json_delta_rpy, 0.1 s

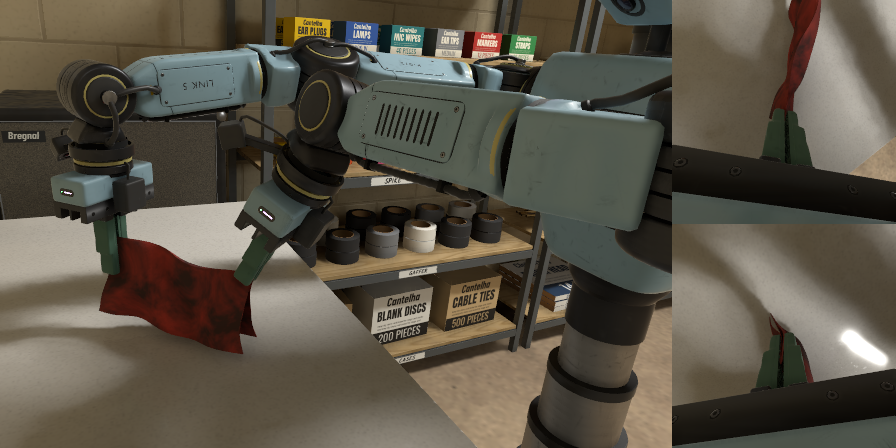R 633 -235 89, 0 -1 -100, -72 -70 1, 3. L 499 -96 121, 33 -35 -88, -72 -69 1, 2. Camera 643 407 370, -42 -84 -34, -90 42 6

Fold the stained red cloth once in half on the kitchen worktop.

{"right": {"grip": 0.00}, "left": {"grip": 0.00}}
